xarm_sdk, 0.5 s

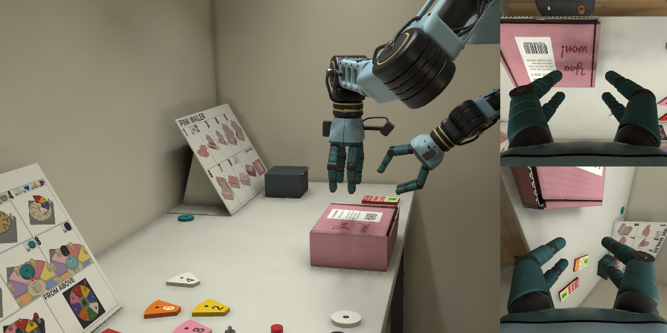R 274 -114 929, 77 3 -64, 64 3 77, 49, tips 18 -33 131, 19 33 131, -19 33 131, -19 -33 131. L 334 149 977, 4 0 -100, -3 100 0, 59, tips 18 38 131, 19 -37 131, -19 -38 131, -19 37 131. Base. Camera 87 1365 1263, 34 -92 -20, -94 -34 -4
right.set_servo_cartesian([273.7, -114.4, 929.0, 130.0, 0.0, 92.5])
right.set_gripper_position(374)
right.move_thumb(18.5, -32.5, 131.1)
right.move_index(18.6, 32.8, 131.1)
right.move_middle(-18.6, 32.7, 130.9)
right.move_ring(-18.6, -32.7, 131.0)
left.set_servo_cartesian([333.9, 148.9, 976.7, -179.7, 2.3, -178.3])
left.set_gripper_position(449)
left.move_thumb(18.4, 37.7, 131.1)
left.move_index(18.6, -37.5, 131.0)
left.move_middle(-18.6, -37.7, 131.3)
left.move_ring(-18.6, 37.4, 131.0)
base.move(0.0, 0.0, 0.0)

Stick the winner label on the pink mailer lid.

right.set_servo_cartesian([273.9, -115.3, 928.6, 129.9, -0.1, 92.4])
right.set_gripper_position(375)
right.move_thumb(18.4, -32.7, 131.1)
right.move_index(18.6, 32.8, 131.4)
right.move_middle(-18.6, 33.0, 130.8)
right.move_ring(-18.6, -32.8, 131.1)
left.set_servo_cartesian([332.0, 153.5, 977.8, -180.1, 1.9, -178.3])
left.set_gripper_position(456)
left.move_thumb(18.4, 38.4, 131.1)
left.move_index(18.6, -38.3, 131.0)
left.move_middle(-18.6, -38.5, 131.3)
left.move_ring(-18.6, 38.1, 131.0)
